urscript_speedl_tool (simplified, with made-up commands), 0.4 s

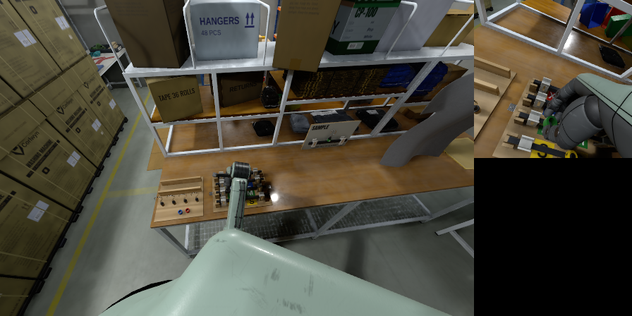R -50 764 468, -22 96 -19, 3 20 98, 13, tips 20 40 148, 31 71 150, 8 73 149, -13 51 68. Base. Head -69 49. Camera 911, 0 75 66, 100 0 0

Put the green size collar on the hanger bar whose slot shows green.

speedl(in_tool([-0.165, 0.085, 0.008, 0.12, -0.01, -0.35]), a=5)
rq_move(255)
set_thumb([0.000, 0.000, 0.000])
set_index([0.000, 0.000, 0.000])
set_middle([0.000, 0.000, 0.000])
set_ring([0.000, 0.000, 0.000])
set_base([0.000, 0.000, 0.000])
set_head([0.00, 0.00])
